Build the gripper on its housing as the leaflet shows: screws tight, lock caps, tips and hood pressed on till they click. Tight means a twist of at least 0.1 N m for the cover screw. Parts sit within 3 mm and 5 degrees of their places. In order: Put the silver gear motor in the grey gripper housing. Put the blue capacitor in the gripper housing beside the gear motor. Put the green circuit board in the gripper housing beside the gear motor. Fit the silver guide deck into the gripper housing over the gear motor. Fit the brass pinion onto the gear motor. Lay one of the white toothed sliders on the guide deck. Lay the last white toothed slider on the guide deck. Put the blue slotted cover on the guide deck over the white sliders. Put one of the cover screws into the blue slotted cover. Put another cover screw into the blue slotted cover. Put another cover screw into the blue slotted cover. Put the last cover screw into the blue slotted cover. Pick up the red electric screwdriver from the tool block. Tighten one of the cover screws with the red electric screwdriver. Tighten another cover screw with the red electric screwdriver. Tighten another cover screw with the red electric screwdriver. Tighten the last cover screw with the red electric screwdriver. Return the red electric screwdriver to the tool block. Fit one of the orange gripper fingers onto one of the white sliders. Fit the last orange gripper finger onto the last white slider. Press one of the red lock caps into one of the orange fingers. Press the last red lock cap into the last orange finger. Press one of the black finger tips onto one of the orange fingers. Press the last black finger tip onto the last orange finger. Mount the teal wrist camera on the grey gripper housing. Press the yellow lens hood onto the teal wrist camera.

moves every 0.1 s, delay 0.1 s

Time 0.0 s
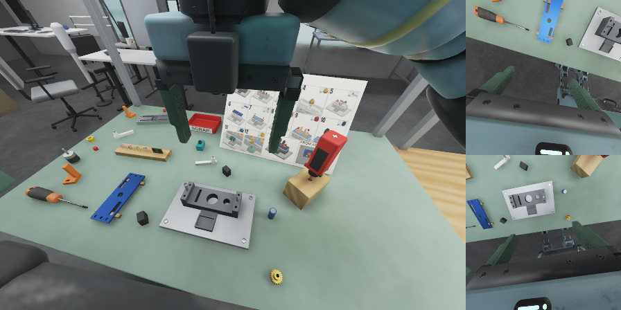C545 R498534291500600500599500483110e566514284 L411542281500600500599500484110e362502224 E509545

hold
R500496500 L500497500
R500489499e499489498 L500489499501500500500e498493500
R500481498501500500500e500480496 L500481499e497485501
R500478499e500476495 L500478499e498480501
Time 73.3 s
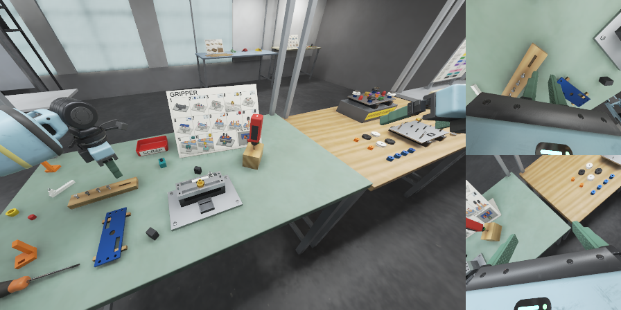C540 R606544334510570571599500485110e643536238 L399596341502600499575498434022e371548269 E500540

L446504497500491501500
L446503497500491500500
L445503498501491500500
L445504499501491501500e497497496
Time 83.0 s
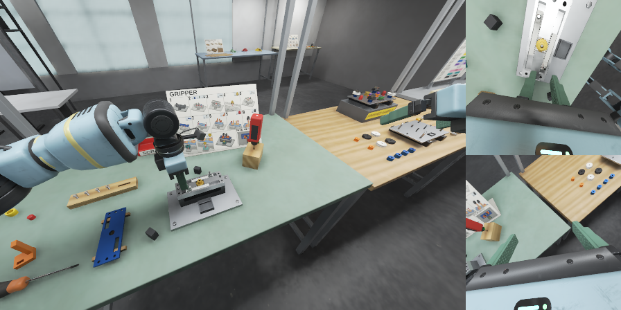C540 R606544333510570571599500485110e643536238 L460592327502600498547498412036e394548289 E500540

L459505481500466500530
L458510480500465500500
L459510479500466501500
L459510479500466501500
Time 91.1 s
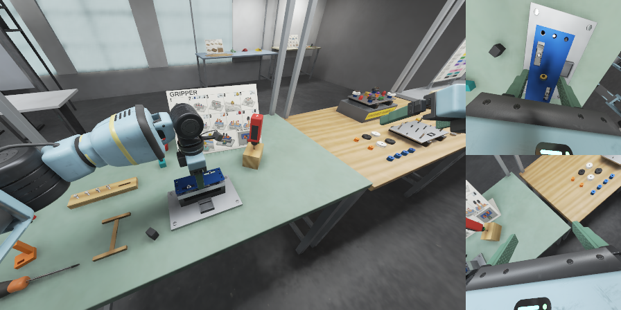C540 R606544334510570571599500485110e643536238 L471599337500600500537500407058e407551295 E500540

hold
hold
hold
L501504500
L501508500499500500500
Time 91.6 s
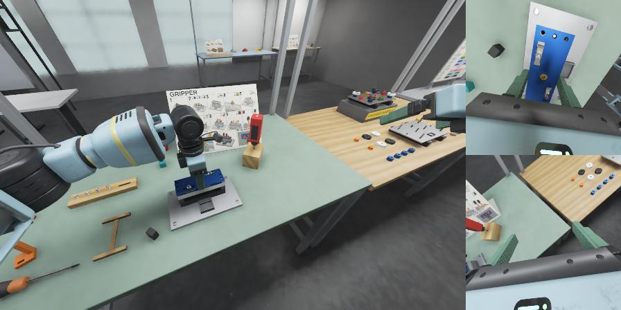C540 R606544334510570571599500485110e643536238 L471600337500600500537500407058e407551295 E500540

hold
L500502500500500500514
L500501499500500500508
hold
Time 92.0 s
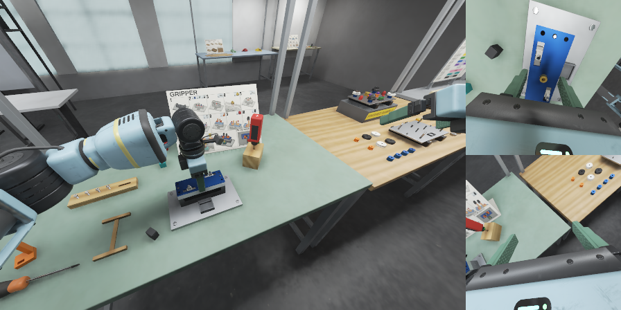C540 R606544334510570571599500485110e643536238 L472602336500600499537499407068e407552295 E500540

L500500500
hold
hold
L500487500
L498475500500499500500
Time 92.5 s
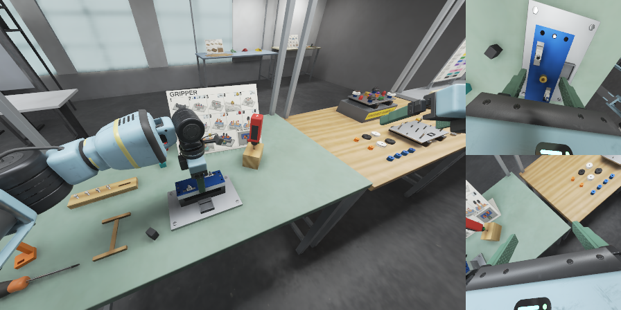C540 R606544334510570571599500485110e643536238 L472602336500600499537499407066e407553295 E500540

L487470500500491500500e490483497
L472474500500482500460e479485492
L460486498500474500460e468493485
L452499496500469500460
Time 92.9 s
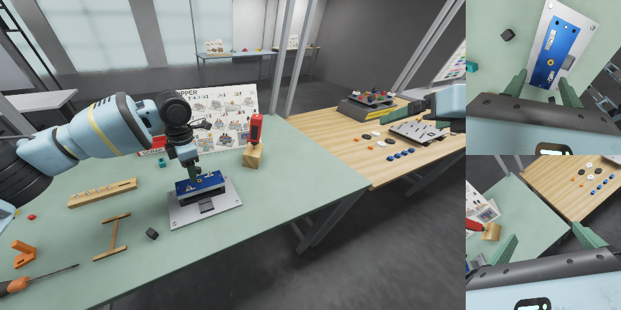C540 R606544334510570571599500485110e643536238 L463590336500600500554499416056e402547294 E500540

L450503497500467500473
L449504498500467500500
L449504498500467500500
L449504498500466500500e471499476
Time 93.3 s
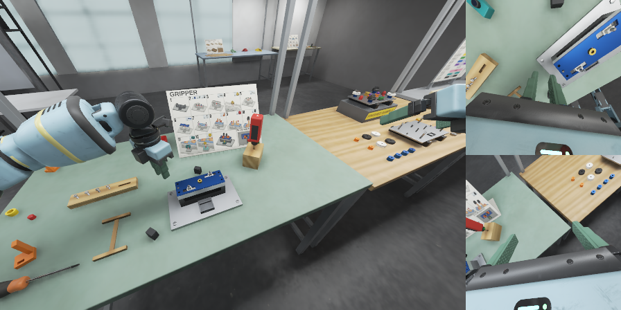C540 R606544334510570571599500485110e643536238 L441591335501600500588499452022e387548284 E500540

L450503498500466500500
L452503498500467500500
L451504497500467500500
L449505497499467500500
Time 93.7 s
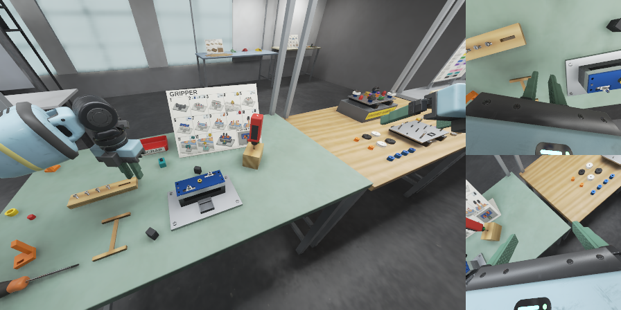C540 R606543333510570571599500485110e643536238 L419592334501600501600499502022e375548273 E500540

L449505497499467501500
L451505496500467501500e485496479
L451504495500467500500
L449504495500467500500
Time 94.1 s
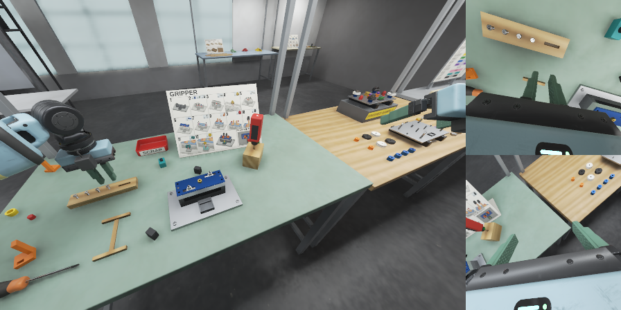C540 R606543333510570571599500485110e643536238 L397595332500600500586500551022e367548263 E500540

L450505496500467501500
L451505498500467501500
L452504498500468500500
L455505497500470500500
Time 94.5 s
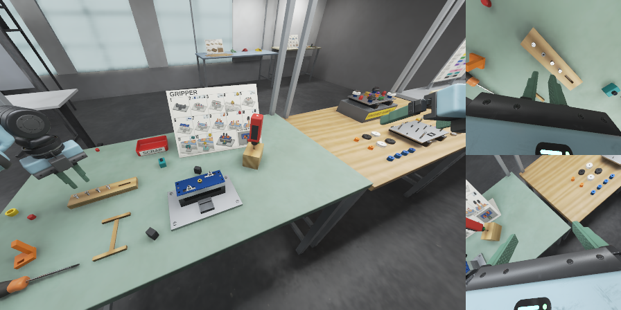C540 R606544333510570571599500485110e643536238 L375597331500600500550500586022e362548256 E500540

L469511497500480500500
L485517499500490501500
L495512500
L499504500
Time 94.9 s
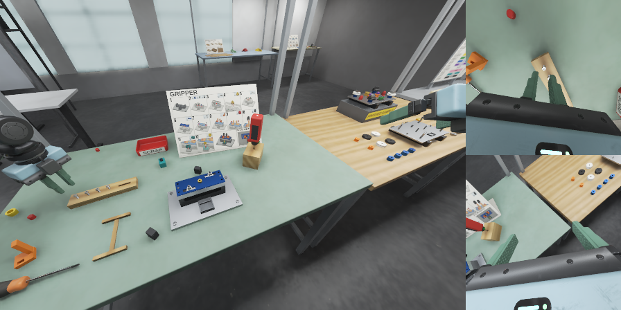C540 R606543333510570571599500485110e643536238 L364602330500600500526500597022e361549253 E500540

hold
hold
L501510501
L501520501
L501524501
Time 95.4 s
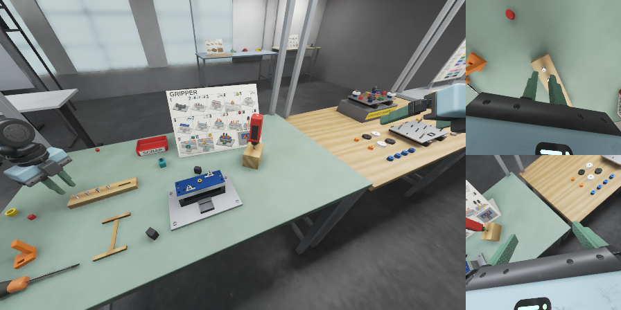C540 R606543334510570571599500485110e643536238 L364604330500600500526500597022e361550253 E500540

L501521500e500501499
L501513500
hold
L500500500
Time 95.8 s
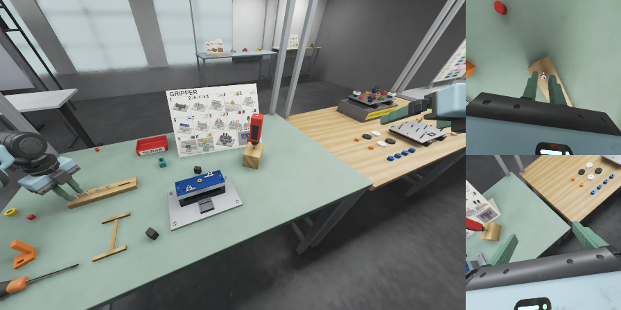C540 R606543333510570571599500485110e643536238 L364612330499600500526500597022e362551254 E500540

L500500500500500500478
hold
hold
hold
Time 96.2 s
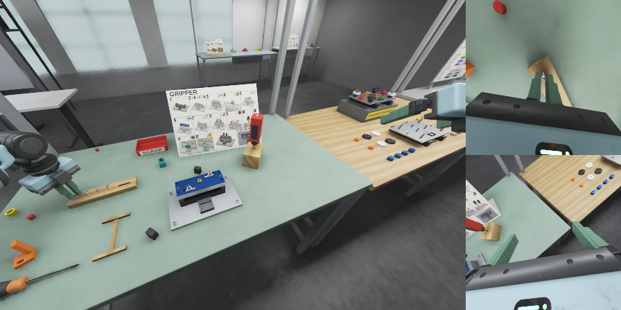C540 R606543333510570571599500485110e643536238 L364612330499600500526500597010e362551254 E500540

L500498500
L500488499
L500478499
L500474500
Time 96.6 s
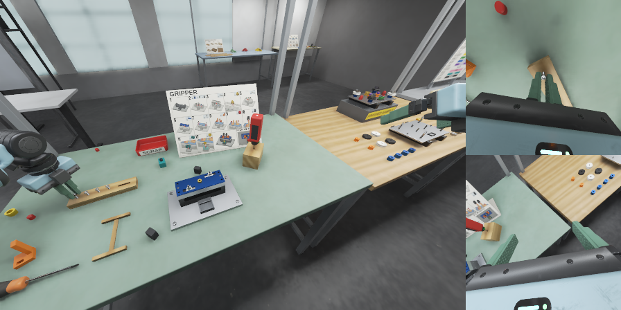C540 R606543333510570571599500485110e643536238 L364610330500600500526500596010e361551253 E500540

L500477500
L500486500
hold
hold
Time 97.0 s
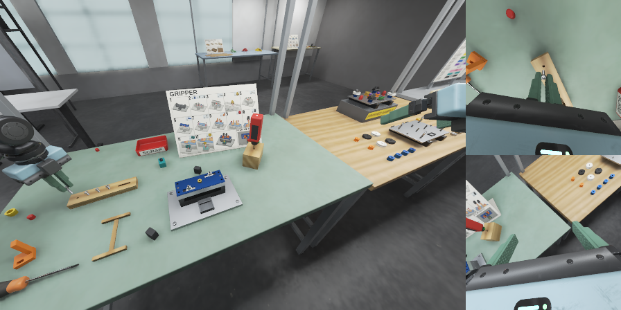C540 R606543333510570571599500485110e643536238 L364601330500600500526500597010e361548253 E500540

hold
L513499502500503500500
L527497503500505500500
L540494502500508500500
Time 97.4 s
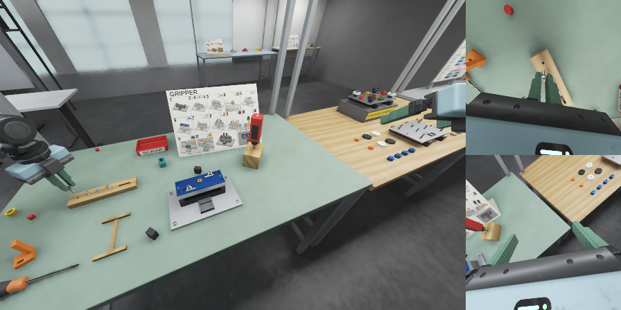C540 R606543333510570571599500485110e643536238 L368600331500600500529500596010e361548254 E500540

L548492501500510499500
L551492503500511499500
L550493505500511499500e510498518
L550492505500511500500e511498518
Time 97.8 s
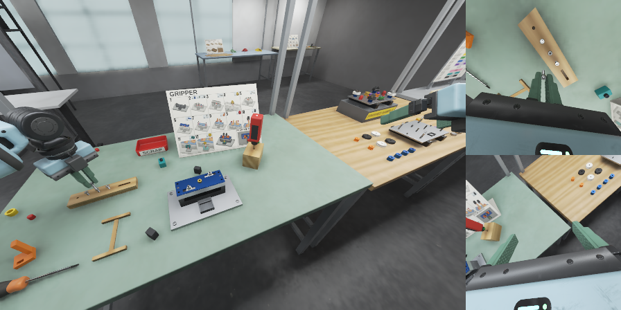C540 R606543333510570571599500485110e643536238 L388597332500600500543500590010e363549258 E500540

L551491503500511500500e514498522
L551492502500510500500e515499522
L551493502500510499500e517499523
L552493504500511499500e520499525
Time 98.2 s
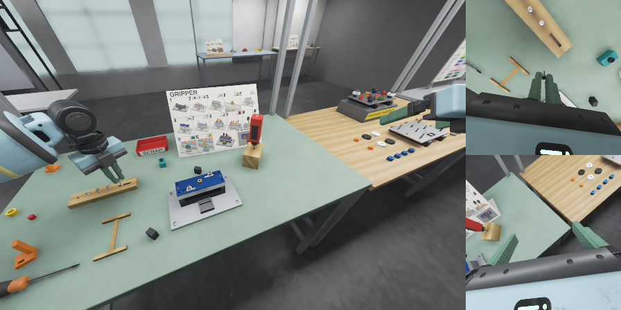C540 R606544334510570571599500485110e643536238 L411594333500600501557500582010e369548267 E500540

L552492506500511500500e524499527
L553492506500511500500e527498528
L553492506500511499500e529496527
L552493504500511499500
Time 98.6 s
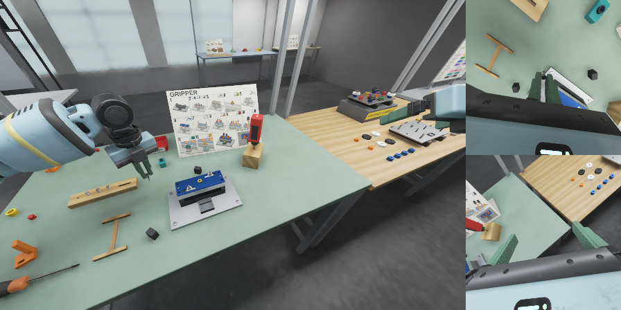C540 R606544334510570571599500485110e643536238 L434591335500600500570500571010e380548279 E500540

L553492503500511500500
L551492502500510500500
L551491503500511499500
L550492503500511499500e537493519
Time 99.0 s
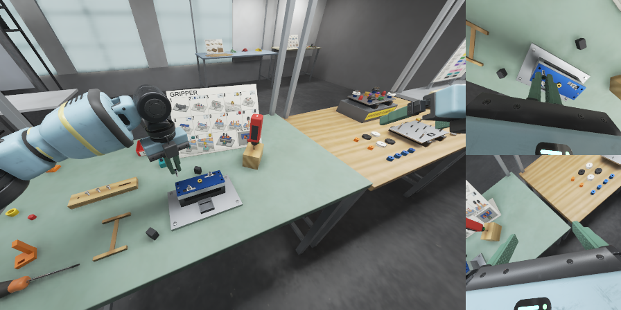C540 R606544334510570571599500485110e643536238 L457587337501600500581499559010e394546290 E500540

L551493503500511500500
L550493504501511500500
L549494504501510500500
L541503503501508500500
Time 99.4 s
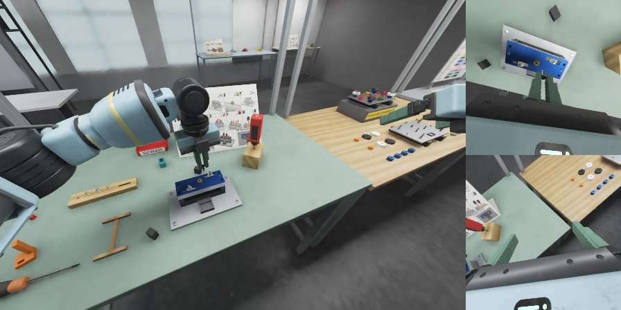C540 R606544334510570571599500485110e643536238 L479584338501600500590499545010e412544297 E500540

L530514502500506499500
L515521502500504499500
L503520501
L499512500e498503500
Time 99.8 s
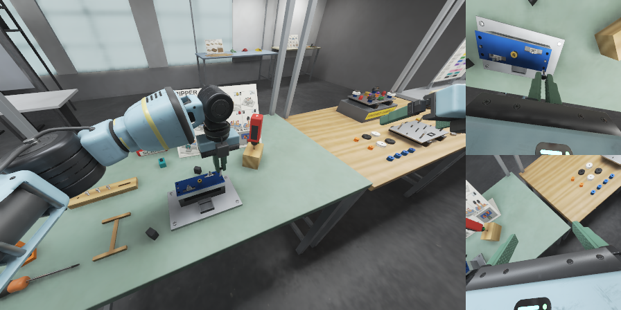C540 R606544334510570571599500485110e643536238 L490590339501600500593499537010e424546300 E500540

L499504500
hold
hold
L501501500
L502502499
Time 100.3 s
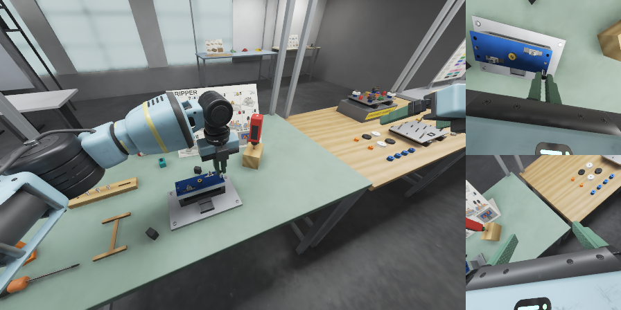C540 R606544334510570571599500485110e643536238 L490592339501600500593499537010e423547300 E500540

L502504499
L501505499
L500506500
L500505500
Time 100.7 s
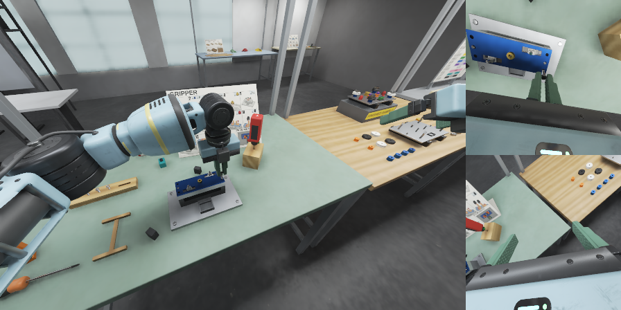C540 R606544334510570571599500485110e643536238 L491594339501600500593499537010e424548300 E500540

L500503500
hold
hold
L499505500501500501500
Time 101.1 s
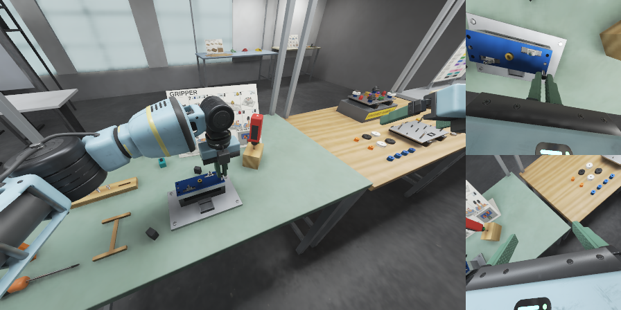C540 R606544334510570571599500485110e643536238 L491595339501600500593499537010e424548300 E500540

L499510500
L499512500
L500511500
L500507500
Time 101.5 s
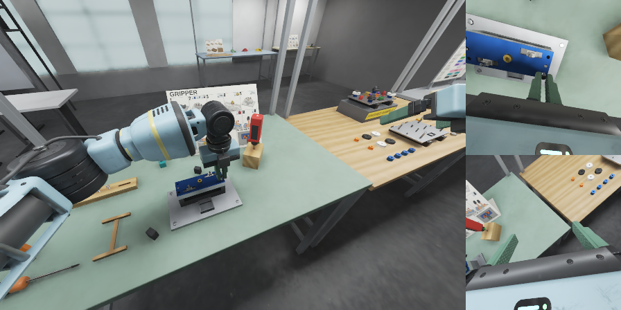C540 R606544334510570571599500485110e643536238 L490598339500600501593499537010e423550300 E500540

L500503500500500500514
L499501500500500500506
hold
hold
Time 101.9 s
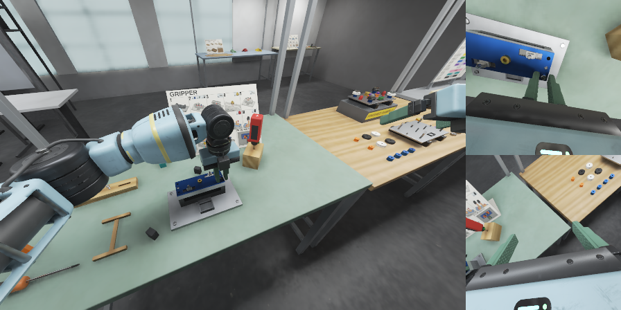C540 R606544334510570571599500485110e643536238 L490600339501600501593499537017e423551300 E500540

hold
hold
L500487500
L496475499500499500506
L479478498500495500500
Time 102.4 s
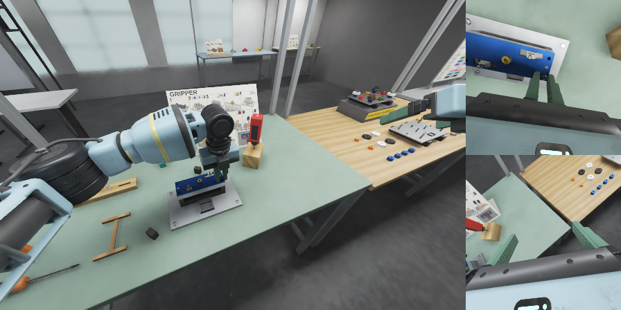C540 R606544334510570571599500485110e643536238 L490598339500600501593499537016e423550300 E500540

L459489498500491500500e464493492
L448497498500489500500
L446502498500488500500
L448505497499488500500
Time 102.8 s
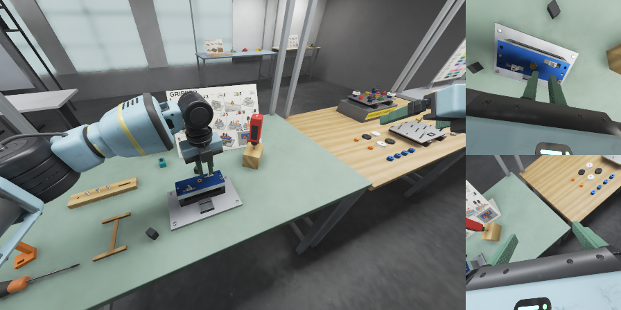C540 R606544334510570571599500485110e643536238 L475592338500600502588499548022e410547297 E500540

L448504498499488500500
L448503498500488500500e464499480
L447503497500488501500
L446502497499488500500
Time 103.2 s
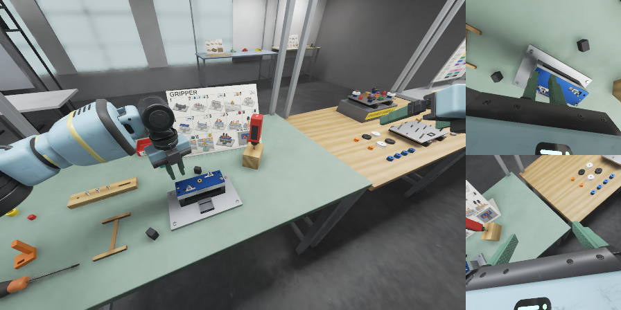C540 R606544334510570571599500485110e643536238 L452594337500600501578499563022e392549288 E500540

L447502497499488500500
L447502497500488500500
L447502497500488500500
L446503496500488500500e475497473
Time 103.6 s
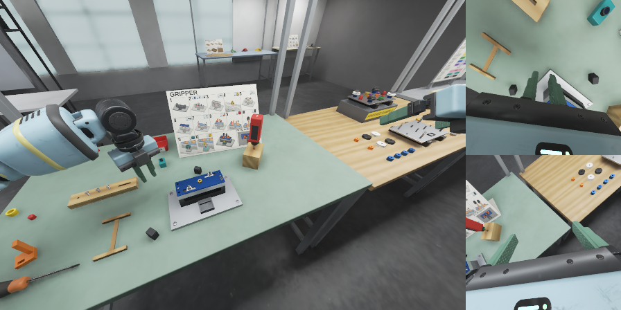C540 R606544334510570571599500485110e643536238 L428595336500600501565499576022e378550277 E500540

L446504495500488501500e478496474
L445503496499488501500e481498475
L445503498499488500500e485499479
L447503499500489500500e487499480
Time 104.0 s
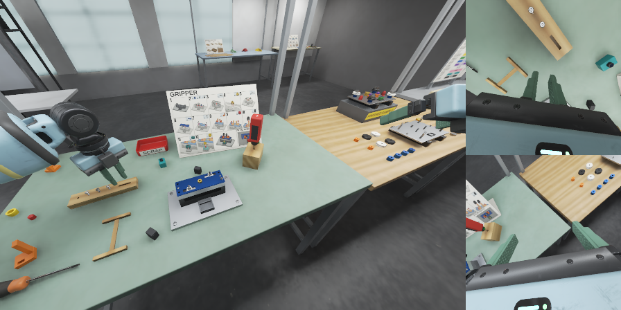C540 R606544334510570571599500485110e643536238 L404596334500600500549500587022e368549266 E500540

L447502499500489500500e490498484
L447502498500488500500
L451505498500488501500
L467512499500492501500
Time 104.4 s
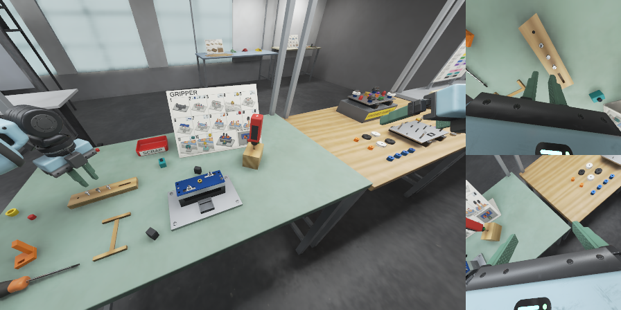C540 R606544334510570571599500485110e643536238 L381597333501600500533500594022e364548258 E500540

L483517501
L494513501
hold
hold
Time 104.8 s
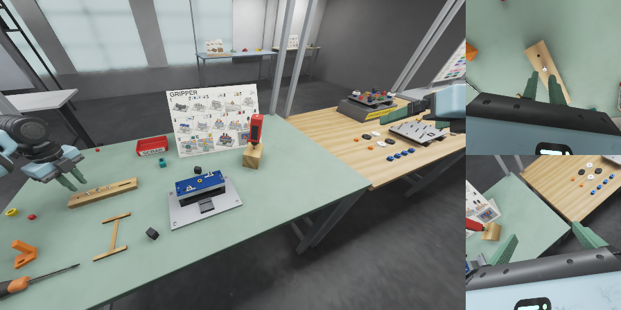C540 R606544334510570571599500485110e643536238 L371603333500600500526500596022e363550257 E500540

L500500500500499500500
hold
hold
L501509501
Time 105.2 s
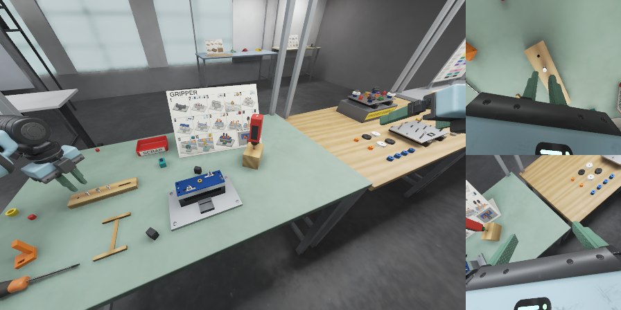C540 R606544334510570571599500485110e643536238 L371603333500600500526500597022e363550257 E500540

L501518502500501500500
L499523502
L499521501
L499513500
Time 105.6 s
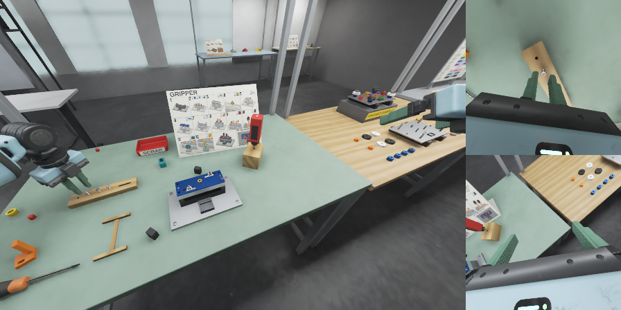C540 R606544334510570571599500485110e643536238 L371609334500600500526500596022e363552257 E500540

hold
hold
L500500500500500500478
hold
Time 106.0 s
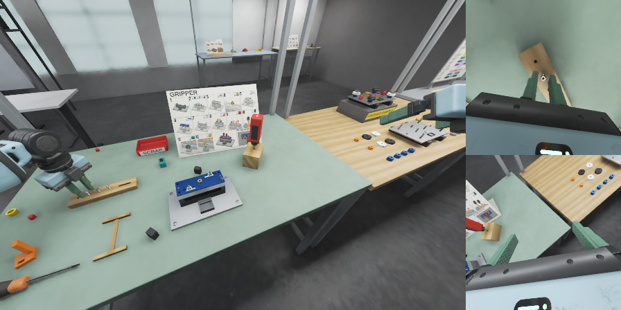C540 R606544334510570571599500485110e643536238 L371613334500600500526500596022e364553257 E500540

hold
hold
L501498499
L501488499
